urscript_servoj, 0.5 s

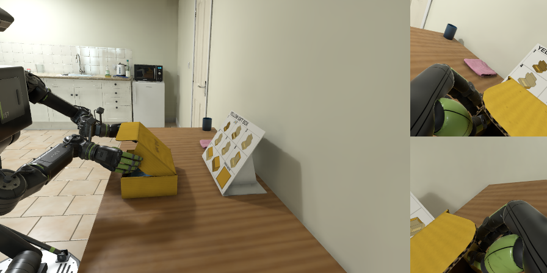R joints 43 35 -74 118 -26 -93 153, 536 -131 154, 86 33 -39, 41 -90 16, 3, tips 15 38 124, 21 58 127, 4 54 126, -12 52 120, -27 51 109. L joints 43 38 -73 120 -27 -93 154, 531 150 157, 87 -31 -38, -39 -91 -16, 0, tips 14 -38 124, 21 -55 126, 4 -51 125, -12 -46 121, -28 -49 110. Torso joints 378. Base. Camera 593 -999 511, 21 93 -29, 98 -20 5
servoj([0.7587, 0.6104, -1.2839, 2.0596, -0.4616, -1.6243, 2.6770]) # right
rq_move(246) # right
set_thumb([0.015, 0.038, 0.124]) # right
set_index([0.021, 0.058, 0.127]) # right
set_middle([0.004, 0.054, 0.126]) # right
set_ring([-0.012, 0.052, 0.120]) # right
set_little([-0.027, 0.051, 0.109]) # right
servoj([0.7452, 0.6592, -1.2728, 2.0936, -0.4679, -1.6282, 2.6908]) # left
rq_move(254) # left
set_thumb([0.014, -0.038, 0.124]) # left
set_index([0.021, -0.055, 0.126]) # left
set_middle([0.004, -0.051, 0.125]) # left
set_ring([-0.012, -0.046, 0.121]) # left
set_little([-0.028, -0.049, 0.110]) # left
set_torso([0.378])
set_base([0.000, 0.000, 0.0000])

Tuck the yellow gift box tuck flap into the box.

servoj([0.5892, 0.6469, -1.1847, 2.2305, -0.5565, -1.6591, 2.5645]) # right
rq_move(156) # right
set_thumb([0.014, 0.021, 0.124]) # right
set_index([0.021, 0.073, 0.126]) # right
set_middle([0.004, 0.073, 0.125]) # right
set_ring([-0.012, 0.073, 0.122]) # right
set_little([-0.027, 0.073, 0.109]) # right
servoj([0.7303, 0.6599, -1.2515, 2.0992, -0.4670, -1.6133, 2.6713]) # left
rq_move(255) # left
set_thumb([0.016, -0.048, 0.120]) # left
set_index([0.020, -0.042, 0.121]) # left
set_middle([0.004, -0.049, 0.124]) # left
set_ring([-0.012, -0.045, 0.120]) # left
